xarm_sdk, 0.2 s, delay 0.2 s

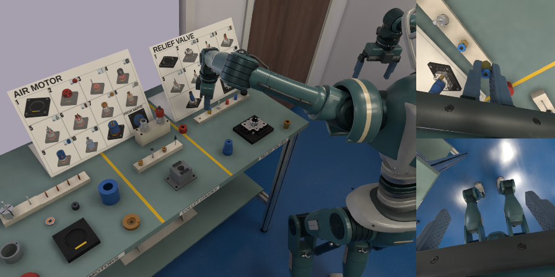R 351 -27 242, 0 0 -100, 0 -100 0, 110. L 402 555 86, 0 0 -100, -97 24 0, 13. Base. Camera -625 709 920, 71 -12 -70, -11 -99 5
right.set_servo_cartesian([351.3, -26.8, 242.0, -179.9, 0.0, 0.0])
right.set_gripper_position(850)
left.set_servo_cartesian([401.8, 554.5, 86.1, -179.9, 0.2, -103.9])
left.set_gripper_position(101)
base.move(0.0, 0.0, 0.0)

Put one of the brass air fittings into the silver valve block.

right.set_servo_cartesian([351.4, -26.5, 242.2, -180.0, 0.0, -0.1])
left.set_servo_cartesian([385.2, 514.1, 89.4, -180.3, 0.2, -88.0])
left.set_gripper_position(64)
base.move(0.0, 0.2, 0.0)
